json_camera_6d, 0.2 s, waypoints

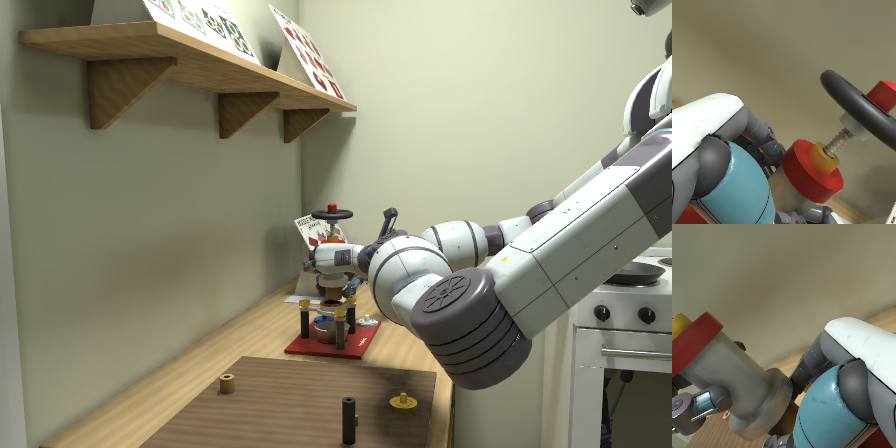R -4 165 1360, -22 42 -88, -97 -2 24, 22, tips 21 28 153, 22 87 155, 9 54 93. L -9 94 1333, -7 23 97, 100 -1 7, 41, tips 22 -25 153, 30 -86 154, 6 -87 155. Base. Camera 457, -1 -99 -12
{"right": {"position": [-0.004, 0.165, 1.360], "rotation": [-0.080, -0.908, -0.411, -0.971, -0.021, 0.237], "gripper": 0.022, "thumb": [0.021, 0.028, 0.153], "index": [0.022, 0.087, 0.155], "middle": [0.009, 0.054, 0.093]}, "left": {"position": [-0.009, 0.094, 1.333], "rotation": [-0.024, -0.974, 0.224, 0.997, -0.008, 0.073], "gripper": 0.041, "thumb": [0.022, -0.025, 0.153], "index": [0.030, -0.086, 0.154], "middle": [0.006, -0.087, 0.155]}, "base": [0.000, 0.000, 0.000]}

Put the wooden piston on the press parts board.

{"right": {"position": [-0.003, 0.165, 1.360], "rotation": [-0.080, -0.908, -0.411, -0.971, -0.022, 0.237], "gripper": 0.005, "thumb": [0.022, 0.037, 0.151], "index": [0.024, 0.076, 0.153], "middle": [0.009, 0.053, 0.089]}, "left": {"position": [-0.008, 0.092, 1.332], "rotation": [-0.024, -0.974, 0.223, 0.997, -0.008, 0.073], "gripper": 0.027, "thumb": [0.029, -0.070, 0.137], "index": [0.029, -0.057, 0.145], "middle": [0.006, -0.071, 0.149]}, "base": [0.000, 0.000, 0.000]}
